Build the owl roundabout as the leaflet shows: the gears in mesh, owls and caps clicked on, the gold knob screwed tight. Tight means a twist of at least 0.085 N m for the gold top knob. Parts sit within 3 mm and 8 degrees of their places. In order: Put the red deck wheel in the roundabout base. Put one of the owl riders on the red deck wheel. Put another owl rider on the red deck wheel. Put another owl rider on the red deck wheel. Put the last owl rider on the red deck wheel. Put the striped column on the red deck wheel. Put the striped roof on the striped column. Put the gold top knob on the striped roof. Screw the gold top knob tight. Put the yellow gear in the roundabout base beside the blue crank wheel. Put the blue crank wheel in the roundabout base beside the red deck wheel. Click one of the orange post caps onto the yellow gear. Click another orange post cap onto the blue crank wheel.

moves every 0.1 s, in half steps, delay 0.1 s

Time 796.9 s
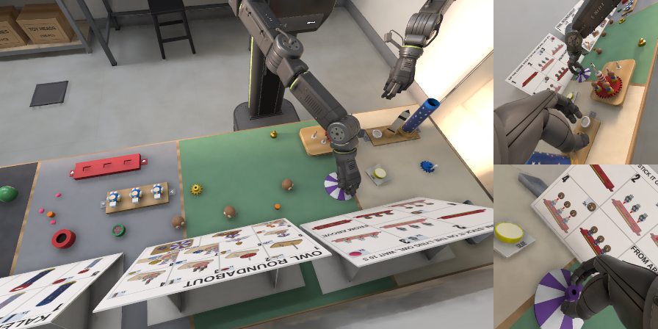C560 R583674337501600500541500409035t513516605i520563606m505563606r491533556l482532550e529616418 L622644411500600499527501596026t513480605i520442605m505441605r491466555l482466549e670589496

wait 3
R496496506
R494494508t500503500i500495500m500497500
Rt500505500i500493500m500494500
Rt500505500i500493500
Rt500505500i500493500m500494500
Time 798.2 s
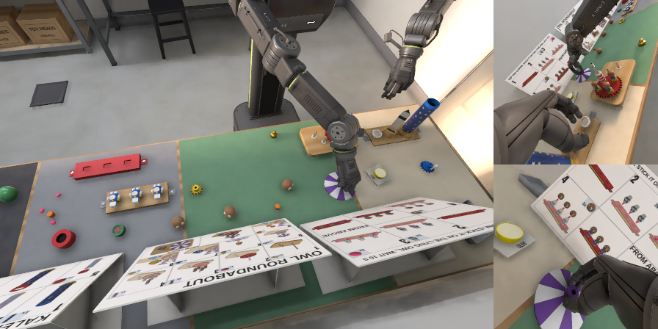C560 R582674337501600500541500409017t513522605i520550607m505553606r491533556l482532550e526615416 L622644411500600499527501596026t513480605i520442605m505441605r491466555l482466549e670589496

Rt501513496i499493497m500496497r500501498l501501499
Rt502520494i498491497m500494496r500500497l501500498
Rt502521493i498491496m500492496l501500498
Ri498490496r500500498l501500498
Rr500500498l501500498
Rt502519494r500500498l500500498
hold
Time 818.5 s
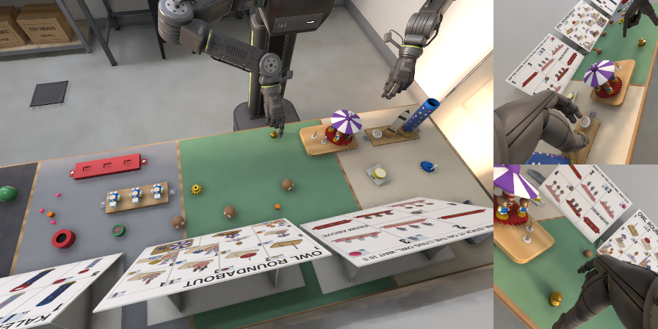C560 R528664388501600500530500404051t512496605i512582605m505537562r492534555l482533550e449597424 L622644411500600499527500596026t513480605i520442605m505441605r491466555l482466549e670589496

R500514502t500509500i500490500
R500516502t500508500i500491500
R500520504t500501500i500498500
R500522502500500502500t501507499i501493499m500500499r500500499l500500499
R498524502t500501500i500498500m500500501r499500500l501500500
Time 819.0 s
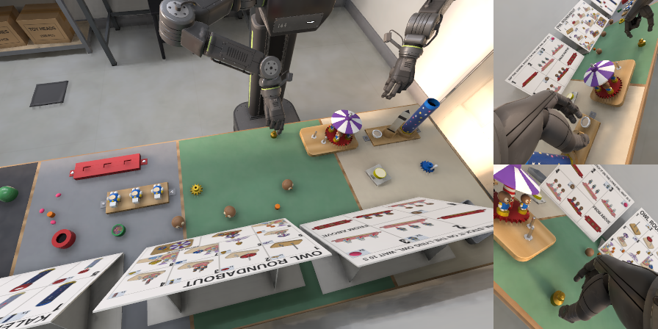C560 R528667388501600500530500404030t512510605i513567606m505537562r492534555l482533550e450598423 L622644411500600499527500596026t513480605i520442605m505441605r491466555l482466549e670589496

R498526502t500502500i500498500m500500501
R500526502t500502500i500497500e512508492
R500524502t501510498i501490498m500500498r500500499l500500499
R500522502t500502500i500498500m500500499r501500500l499500500
R498522502i500504500l500500501
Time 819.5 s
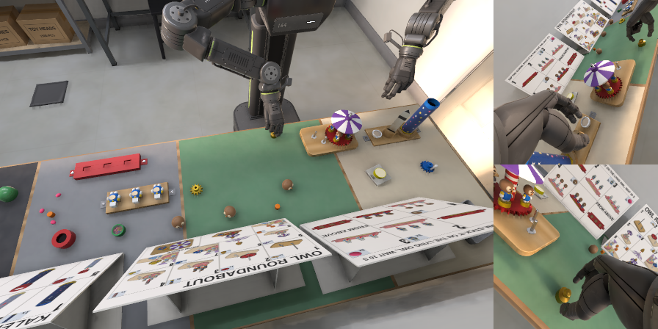C560 R528672388500600500530500404018t513517604i513559605m505537562r491534555l482533549e451600422 L622644411500600499527500596026t513480605i520442605m505441605r491466555l482466549e670589496

R498522502i499506501m500500501r500500501l500500501
R500522502
R500520502
R500516502
hold
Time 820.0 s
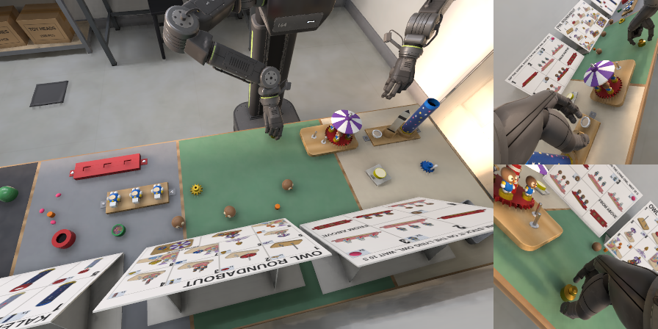C560 R528677388500600500530500404024t513514605i513565605m505536562r492534556l482533550e452602421 L622644411500600499527500596026t513480605i520442605m505441605r491466555l482466549e670589495

R498506502
hold
hold
hold
R500498500
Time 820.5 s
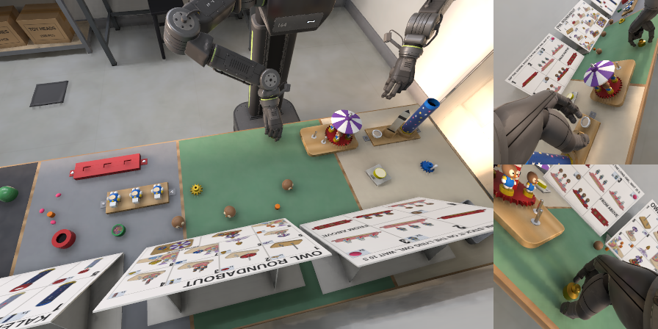C560 R528678388500600500530500404024t513514605i513565605m505536562r492534556l482533550e452603421 L622644411500600499527500596026t513480605i520442605m505441605r491466555l482466549e670589495

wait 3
R502498502t500505500i500497500
Rt500507500i500495500
Rt500507500i500494500
Rt500506500i500494500
Rt500506500i500494500
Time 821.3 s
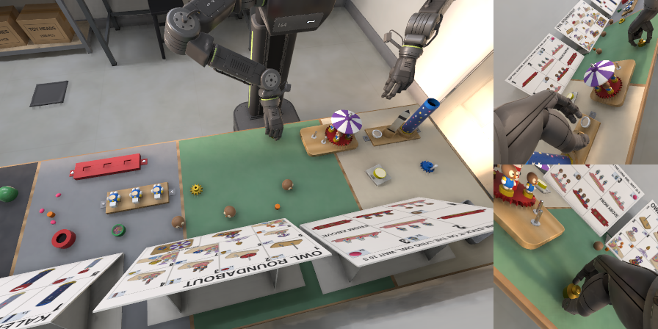C560 R528678388500600500530500404015t513521605i513560606m505536562r492534556l482533550e453603421 L622644411500600499527500596026t513480605i520442605m505441605r491466555l482466549e670589495

Rt500505500i500494500
Rt500503499i500496499
Rt500508497i501491497m500500499r500500499l501500498
Rt501514495i502486495m500500497r500500497
Rt501516495i502485496
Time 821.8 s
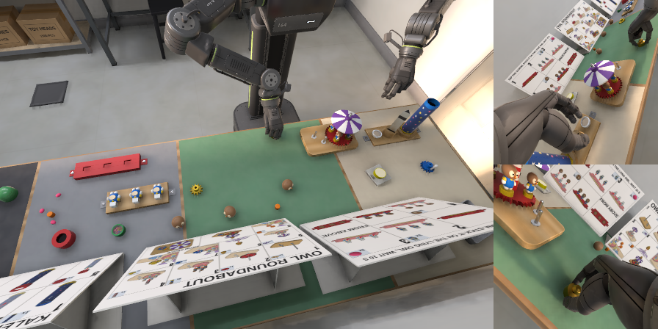C560 R528678388500600500530500404010t513523604i513556605m505537561r492534554l482533549e453603421 L622644411500600499527500596026t513480605i520442605m505441605r491466555l482466549e670589495

Rm500500497l501500498
Rt501513497i502488497m500500497r500500498
Rt501508498i502492498r500500498l500500498
Rt500506498i501494498m500500497r500500498l500500498
Rr500500498l500500498
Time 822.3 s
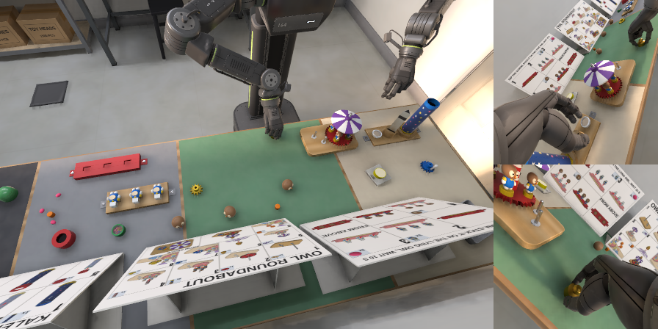C560 R528678388500600500530500404010t513523604i513556605m505537556r492533551l482533546e453603421 L622644411500600499527500596026t513480605i520442605m505441605r491466555l482466549e670589495

Rt501507498m500500498r500501498
Rm500501499l500501499
hold
R500494502
R500488502
R498480502
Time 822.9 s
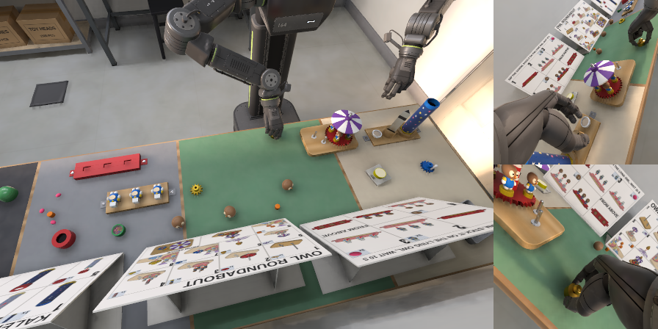C560 R528678388500600500530500404011t513523604i513556605m505538555r492534549l482534545e452602421 L622644411500600499527500596026t513480605i520442605m505441605r491466555l482466549e670589495

R498472502
R500464500
R504458500
R514452502500498500500
R526448502500496500500
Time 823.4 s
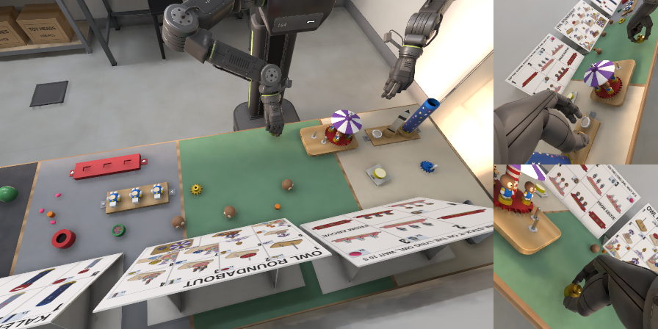C560 R529672388500600500530500404011t513523604i513556605m505538555r492534549l482534545e452599422 L622644411500600499527500596026t513480605i520442605m505441605r491466555l482466549e670589495

R544444501498492500500
R560442501498490500500e544462477
R568440501498490500500
R568440503500490502500
R568438503500488502500
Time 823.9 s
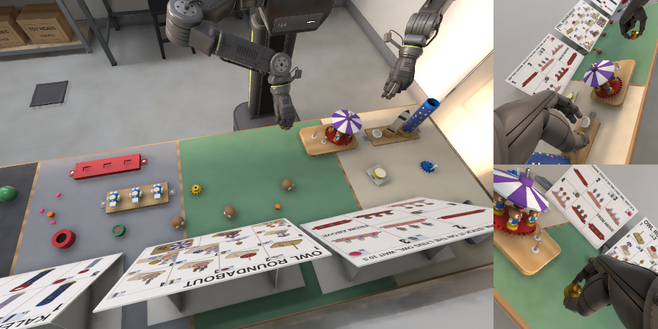C560 R538661388500600499534500406011t513523604i513556605m505538555r492534549l482534545e459593418 L622644411500600499527500596026t513480605i520442605m505441605r491466555l482466549e670589496

R568438503500488500500
R568440503498488500500
R568442505498488500500
R568442505498488500500
R568440505498488500500
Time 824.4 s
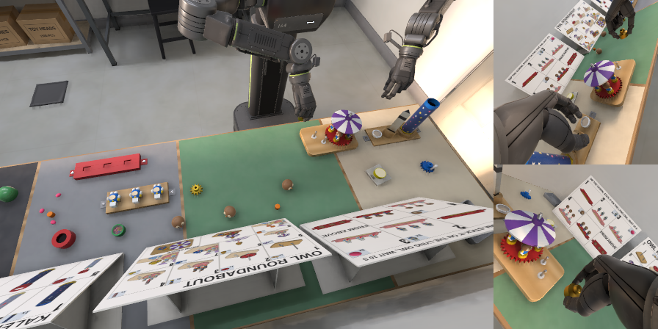C560 R550651388499600499541500409011t513523604i513556605m505538555r492534549l482534545e467587415 L622644411500600499527500596026t513480605i520442605m505441605r491466555l482466549e670589496

R568444503498488498500
R570450501500488498500
R576464501500488498500
R580478499500488500500
R586490499500488500500
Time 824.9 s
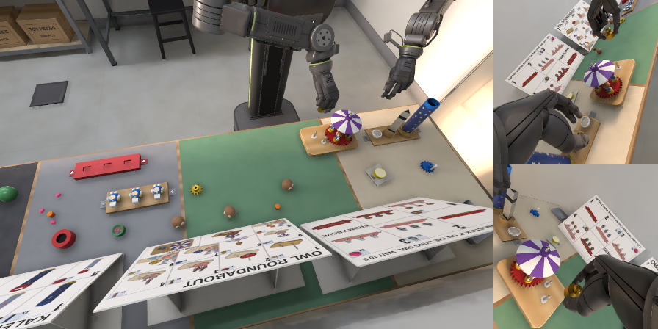C560 R564641388499600499548499412011t513523604i513556605m505538555r492534549l482534545e478582413 L622644411500600499527500596026t513480605i520442605m505441605r491466555l482466549e670589496

R588496499498488500500i501493498r500501499
R586498499498486498500t501509498i501491498m500500499l500501499e580502493
R580498501498488498500t501511498i501490498
R564502499t501512497i502488497r500501499l500501499
R544508499t501513496i502487496m500500499l500500499
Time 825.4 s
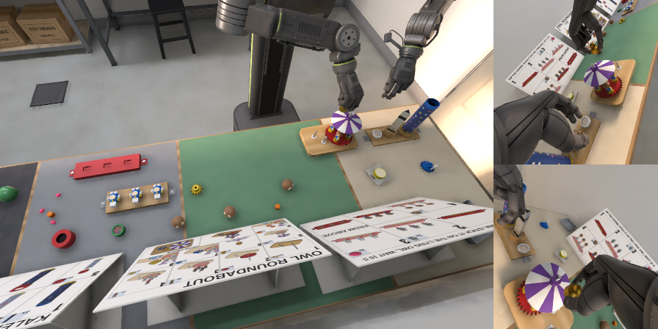C560 R583639388499600498556499417010t513524604i512556605m505538554r492535548l482535544e496582412 L622644411500600499527500596026t513480605i520442605m505441605r491466555l482466549e670589496

R526512500500498498500t501515495i502485495r499501499
R514514500t501510497i501490497l500500499
R508512500t500506499i501494499
Rm500500501l501500500
R502504502r500500501l501500501
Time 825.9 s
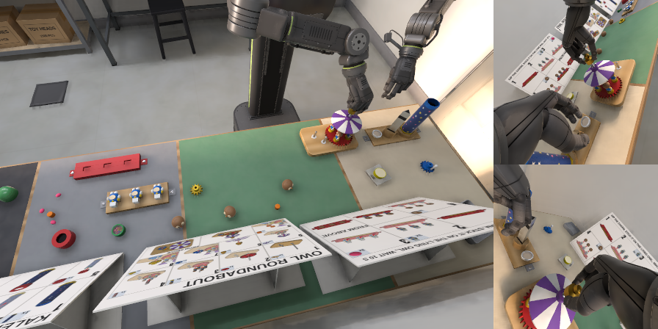C560 R588642388499600499557499418010t513524604i512556605m506538553r491536547l481535543e500584411 L622644411500600499527500596026t513480605i520442605m505441605r491466555l482466549e670589496

Rr500499501
R498500502
hold
hold
hold
hold
R496498502
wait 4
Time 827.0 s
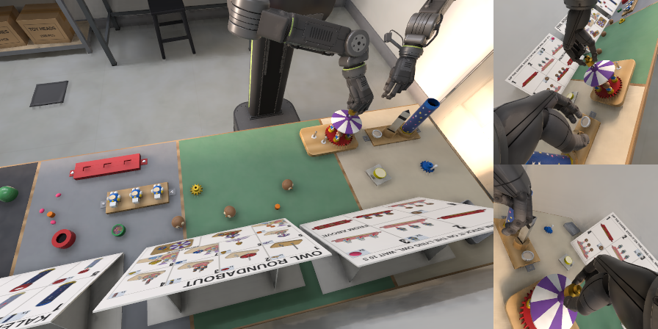C560 R588642388500600498557499418011t513524605i513556605m506537554r491535549l482535544e500584411 L622644411500600499527501596026t513480605i520442605m505441605r491466555l482466549e670589496

R496500500
hold
R496502498
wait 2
R498502500
hold
R498502500
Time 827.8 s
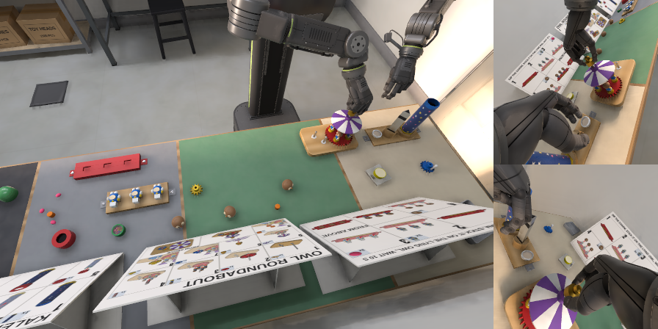C560 R588643387500600499557499418011t513524605i513556605m506537554r491535549l482535544e500584411 L622644411500600499527501596026t513480605i520442605m505441605r491466555l482466549e670589496

hold
hold
R498502502
hold
hold
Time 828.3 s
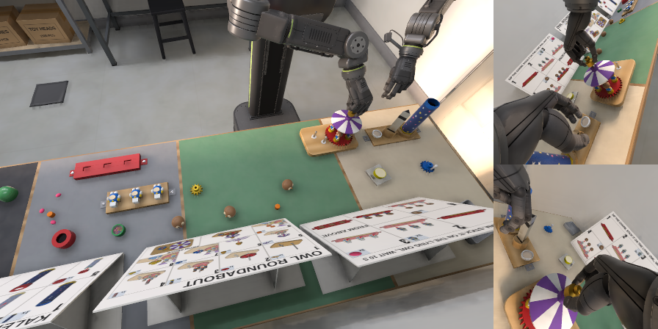C560 R588643387500600498557499418011t512524605i513556605m506537554r491535549l482535544e500585411 L622644411500600499527501596026t513480605i520442605m505441605r491466555l482466549e670589496

R498498502t502507498i501493498m500500501
Rt502508498i501492498
Rm500500499
Rm500500499r500501499
hold
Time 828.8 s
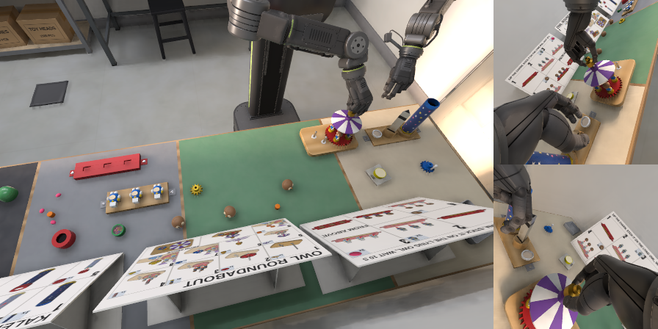C560 R588643387500600499557499418010t514524605i513556605m506537554r491535549l482535544e500585411 L622644411500600499527500596026t513480605i520442605m505441605r491466555l482466549e670589496

hold
Rt500507498i501493498
R498500500
Rm500500501r500499500
R498502502
Ri501494499
hold
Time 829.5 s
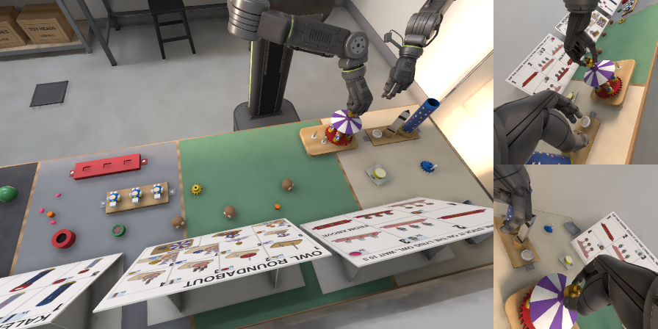C560 R588643387500600499557499418011t513523604i513555605m506537554r491535548l482535544e500585411 L622644411500600499527501596026t513480605i520442605m505441605r491466555l482466549e670589496

R498500502
hold
R498502502
hold
hold
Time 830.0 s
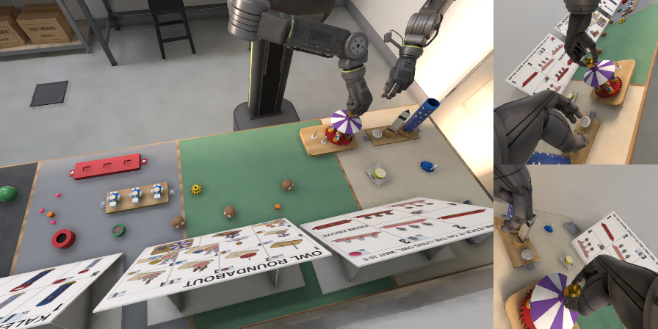C560 R588644387500600498557499418011t513524604i513556605m506537554r491535548l482535544e500585411 L622644411500600499527501596026t513480605i520442605m505441605r491466555l482466549e670589496

hold
R498500500
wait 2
R496500502
hold
R496502502
hold
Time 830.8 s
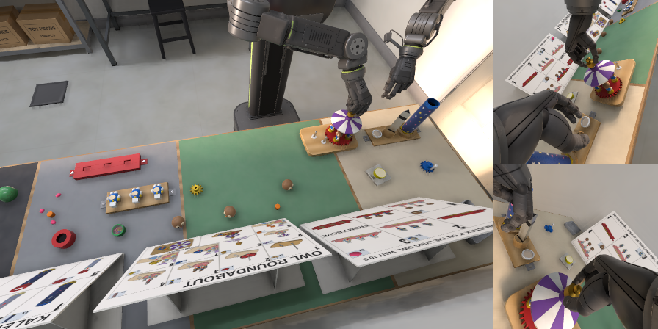C560 R588644387500600499557499418011t513523604i513556605m506537554r491535548l482535544e500585411 L622644411500600499527501596026t513480605i520442605m505441605r491466555l482466549e670589496

R496502502
hold
R496504500
hold
R498504500t501508499i501491498
R498498500t501510498i501489497m500500499
Rr500501499
Rl500500499
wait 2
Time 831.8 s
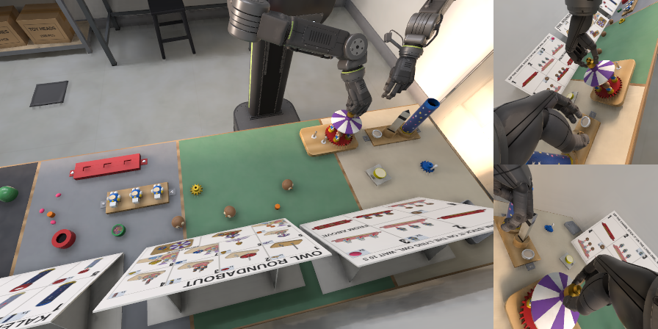C560 R588645387500600499557499418010t514524605i513555605m506537554r491536548l482535543e500585411 L622644411500600499527501596026t513480605i520442605m505441605r491466555l482466549e670589496

hold
Rt501504499i501496499m500500501r500500501l500500501
Rt500496500i500504500m500500502r500500502
Rt498495500i501505500r500499502l500499502
Rt494497500i506503500m500500502r500499502
Rt488501500i511499500m500500502l501500502
Rt487506500i513495500m500500502r500500502
Rt491507500i509493500m500500502
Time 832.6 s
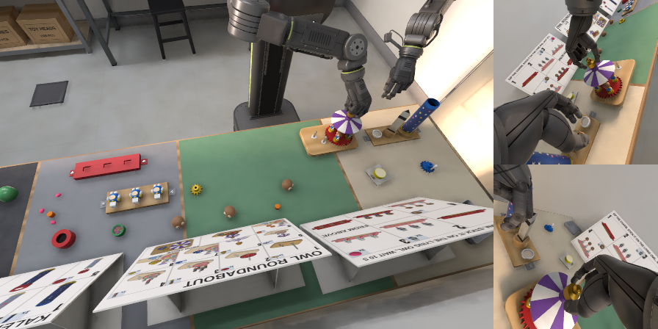C560 R588645387500600499557499418016t508520605i519559605m506537556r492535550l482534545e500585411 L622644411500600499527500596026t513480605i520442605m505441605r491466555l482466549e670589496

Rt499509500i502492499l500500501
Rt505510499i496490498
Rt508511499i493489497m500500501
Rt509508499i495493498r500500501
Rt509507499
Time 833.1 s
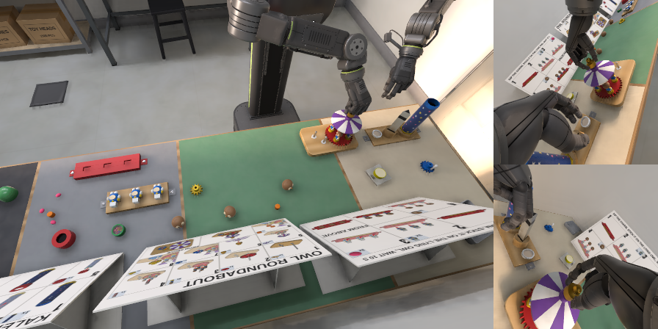C560 R588645387500600498557499418003t501528605i525549605m506537558r492535551l482534546e500585411 L622644411500600499527501596026t513480605i520442605m505441605r491466555l482466549e670589496

Rt510507499i496494498
Rt510508498i495494497
Rt511508498i494494497
Rt511509497i494494497
Rt510510497i494493497
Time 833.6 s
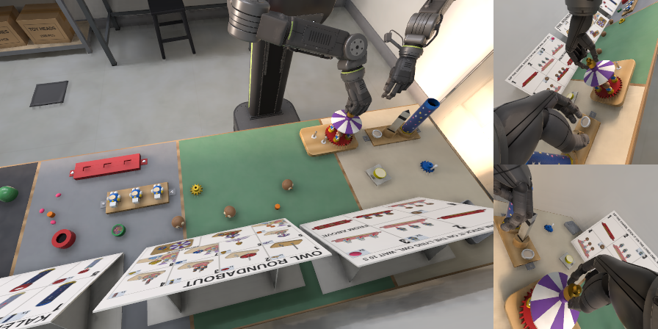C560 R588645387500600498557499418008t506524605i519552605m506537559r492535552l482534547e500585411 L622644411500600499527500596026t513480605i520442605m505441605r491466555l482466549e670589496

Rt510511497l500499501
hold
Rt503500499i498501500
Rt502497499i498504500
Rt502496500i499505500
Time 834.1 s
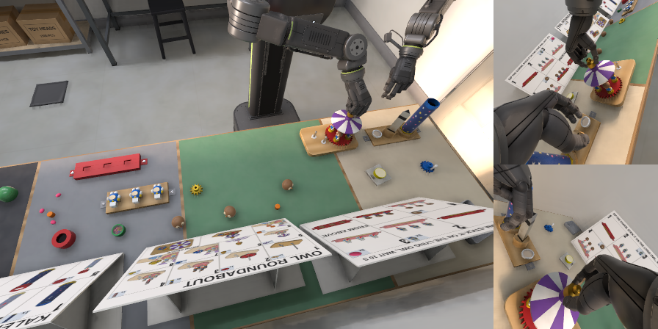C560 R588645387500600499557499418012t514522605i513556605m506537559r492535552l482533548e500585411 L622644411500600499527500596026t513480605i520442605m505441605r491466555l482466549e670589496

Rt497497500i503503500
Rt490500500i509500500m500500501
Rt485504500i513496500
Rt486507500i512494500
Rt494508500i505492500
